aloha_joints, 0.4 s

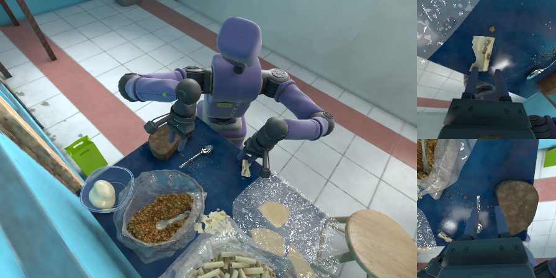R joints 138 55 -83 112 101 -115 101, 391 -212 103, 20 -20 -96, -71 -71 0, 30. L joints 112 30 -72 105 102 -94 67, 395 19 19, -4 -26 -97, -16 -95 26, 30. Torso joints 51. Camera 753 -176 632, -58 10 -81, 5 100 8
[1.948, 0.531, -1.259, 1.828, 1.788, -1.636, 1.169, 0.44, 2.410, 0.968, -1.448, 1.955, 1.757, -2.009, 1.765, 0.44, 0.051]

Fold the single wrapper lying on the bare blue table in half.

[1.944, 0.532, -1.261, 1.830, 1.787, -1.633, 1.168, 0.44, 2.411, 0.967, -1.448, 1.954, 1.758, -2.009, 1.765, 0.44, 0.051]
